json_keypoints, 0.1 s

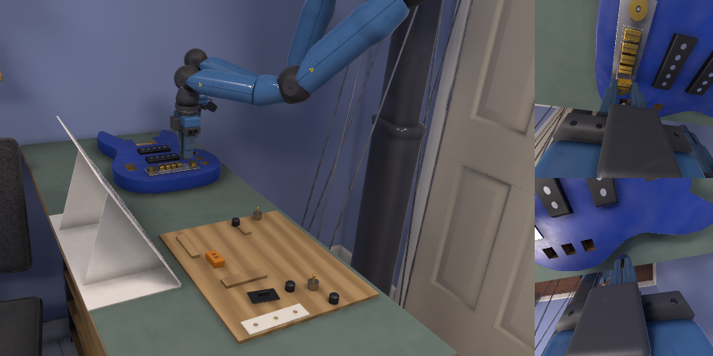R 434 -345 110, 0 0 -100, 17 -99 0, 4. L 502 -155 97, 0 0 -100, 18 -98 0, 24. Base. Camera 812 1263 652, -35 -85 -40, -94 35 7
{"right": {"points": [433.3, -345.2, 230.1, 431.6, -333.1, 110.1, 435.7, -357.2, 110.1]}, "left": {"points": [501.5, -155.3, 216.6, 505.9, -177.1, 96.7, 498.2, -133.9, 96.6]}, "base": [0.0, 0.0, 0.000]}

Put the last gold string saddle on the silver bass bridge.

{"right": {"points": [433.2, -345.2, 230.2, 431.9, -335.3, 110.2, 435.3, -355.0, 110.2]}, "left": {"points": [503.7, -153.8, 215.8, 506.9, -169.2, 95.9, 501.5, -138.9, 95.8]}}
